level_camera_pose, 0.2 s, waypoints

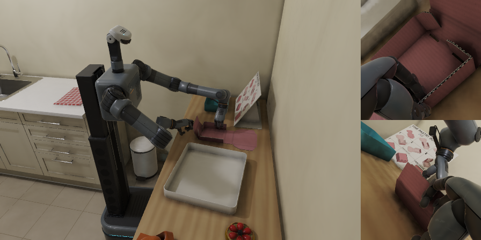R 31 956 1401, 44 88 17, 82 -47 31, 29, tips 18 15 108, 27 77 109, 6 44 75, -13 40 66. L 238 965 1470, 9 97 23, 35 -24 91, 0, tips 17 -36 123, 24 -50 123, 6 -49 123, -13 -47 120. Base. Camera 1851, -1 53 85, 100 3 0
R508739600544588517582453531029t500500500i500500500m500500500r500500500 L560741618509597523535476591000t500500500i500500500m500500500r500500500 B500500500

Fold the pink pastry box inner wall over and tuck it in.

R517735595545585526574448542029i500500499 L559743618508597523535476591000t504469486i499514493m500507496r501503499
